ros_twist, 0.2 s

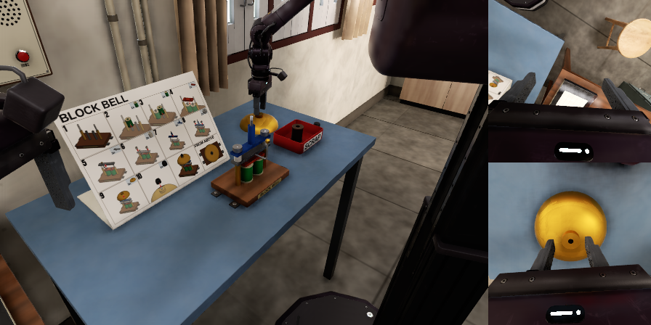R 450 -506 890, 0 0 -100, 16 99 0, 49. L 451 440 1158, 0 0 -100, 0 100 0, 110. Base. Camera 180 572 1382, 25 -79 -56, -96 -29 0

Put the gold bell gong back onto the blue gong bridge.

right_twist: {linear: {x: 0.004, y: 0.007, z: 0.000}, angular: {x: 0.00, y: 0.00, z: 0.00}}
right_gripper: {position: 0.049}
left_twist: {linear: {x: 0.000, y: 0.000, z: 0.000}, angular: {x: 0.00, y: 0.00, z: 0.00}}
left_gripper: {position: 0.110}
cmd_vel: {linear: {x: 0.000, y: 0.000}, angular: {z: 0.00}}
